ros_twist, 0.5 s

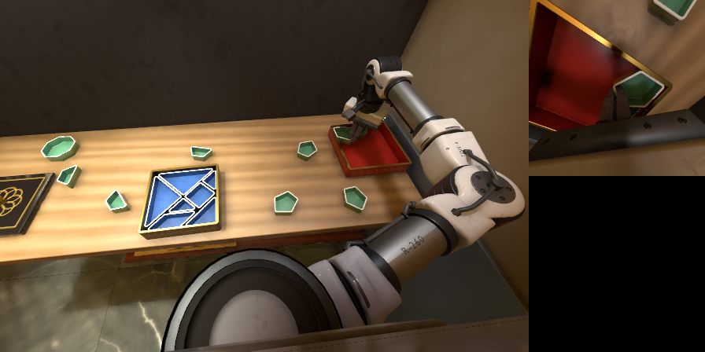R 735 -353 41, 0 0 -100, 70 72 0, 2. Base. Head -6 54. Camera 243 -8 548, 58 -6 -81, -10 -99 0

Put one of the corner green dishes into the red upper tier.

twist: {linear: {x: 0.004, y: 0.000, z: -0.022}, angular: {x: 0.00, y: 0.00, z: 0.00}}
gripper: {position: 0.000}
cmd_vel: {linear: {x: 0.000, y: 0.000}, angular: {z: 0.000}}
head: {pan: 0.00, tilt: 0.00}
